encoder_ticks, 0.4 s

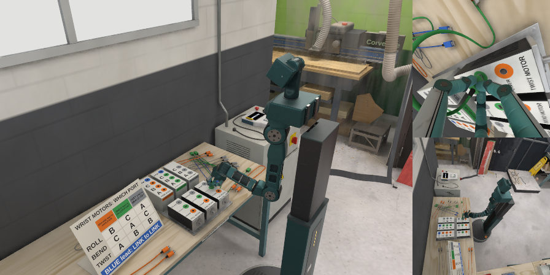R joints -16 -7 119 -47 -81 -99, 447 3 113, 42 -2 -91, -41 89 -21, 11, tips 0 -18 152, -2 -1 149, -17 10 152. Torso joints 767. Base. Camera -479 1188 1252, 56 -68 -48, -78 -62 -2
1863,1974,3406,1509,1123,921,11,0,-18,152,-2,-1,149,-17,10,152,767,0,0,2048

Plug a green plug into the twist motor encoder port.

1863,1973,3403,1509,1127,925,10,0,3,140,-22,-12,131,10,-6,134,767,0,0,2048
